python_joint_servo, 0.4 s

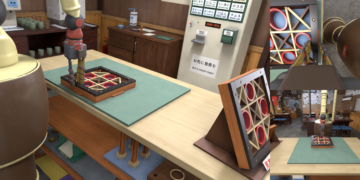R joints 8 -4 52 117 -2 15 84, 353 -50 65, 0 -1 -100, -100 0 0, 33. Torso joints 280. Base. Camera -249 -889 507, 71 56 -42, 65 -76 8
arm.servo_j([0.148, -0.075, 0.915, 2.040, -0.041, 0.261, 1.458])
arm.gripper.move(0.033)
torso.move(0.280)
base.move(0.000, 0.000, 0.000)

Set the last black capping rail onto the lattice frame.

arm.servo_j([0.148, -0.100, 0.894, 2.058, -0.039, 0.290, 1.456])
arm.gripper.move(0.073)
